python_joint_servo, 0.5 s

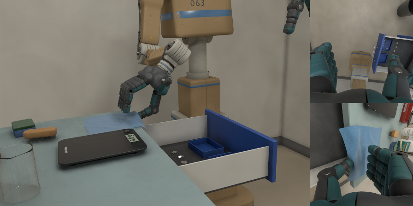R joints 8 12 93 -34 -99 85, 434 -494 889, 0 -71 -71, 0 -71 71, 40, tips 0 -37 181, 43 29 184, 14 29 184, -14 29 184, -43 29 184. L joints 78 -1 38 11 -108 120, 690 31 1147, 4 3 -100, 13 -99 -2, 156, tips 0 97 180, 43 -93 183, 14 -93 183, -14 -93 183, -43 -93 183. Torso joints 650. Camera 1357 -710 1144, -92 30 -25, 33 94 -6
right.servo_j([0.137, 0.210, 1.616, -0.587, -1.726, 1.487])
right.gripper.move(0.040)
right.move_thumb(0.000, -0.037, 0.181)
right.move_index(0.043, 0.029, 0.184)
right.move_middle(0.014, 0.029, 0.184)
right.move_ring(-0.014, 0.029, 0.184)
right.move_little(-0.043, 0.029, 0.184)
left.servo_j([1.353, -0.020, 0.658, 0.187, -1.886, 2.088])
left.gripper.move(0.156)
left.move_thumb(0.000, 0.097, 0.180)
left.move_index(0.043, -0.093, 0.183)
left.move_middle(0.014, -0.093, 0.183)
left.move_ring(-0.014, -0.093, 0.183)
left.move_little(-0.043, -0.093, 0.183)
torso.move(0.650)

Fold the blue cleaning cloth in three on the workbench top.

right.servo_j([0.136, 0.192, 1.603, -0.603, -1.714, 1.495])
right.gripper.move(0.021)
right.move_thumb(0.000, -0.026, 0.181)
right.move_index(0.043, 0.019, 0.184)
right.move_middle(0.014, 0.019, 0.184)
right.move_ring(-0.014, 0.019, 0.184)
right.move_little(-0.043, 0.019, 0.184)
